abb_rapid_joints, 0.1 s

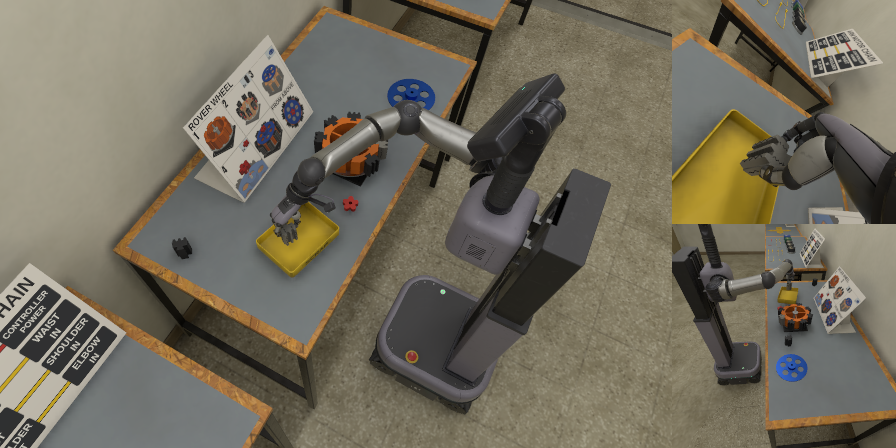R joints 101 4 80 73 -80 -49 6, 516 203 913, 0 -1 -100, 45 89 -1, 24, tips 13 13 104, 13 62 106, 5 37 53, -8 36 47. Torso joints 685. Base. Camera 86 724 2104, 23 -44 -87, -88 -48 1
MoveAbsJ [101.4,3.5,80.3,72.7,-79.8,-48.6,5.8], vmax, fine, tool0;
g_MoveTo 24.3;
Set_thumb [13.5,12.7,104.2];
Set_index [13.5,61.8,105.5];
Set_middle [5.2,37.3,53.1];
Set_ring [-8.4,35.7,46.5];
Set_torso [685.5];
Set_base [0.0,0.0,0.0];

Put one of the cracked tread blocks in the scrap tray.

MoveAbsJ [100.9,2.7,80.2,71.7,-79.8,-48.1,4.8], vmax, fine, tool0;
g_MoveTo 9.0;
Set_thumb [15.2,34.1,99.3];
Set_index [15.8,39.3,99.2];
Set_middle [5.2,37.4,53.1];
Set_ring [-8.4,35.8,46.5];
Set_base [0.0,-0.1,0.0];
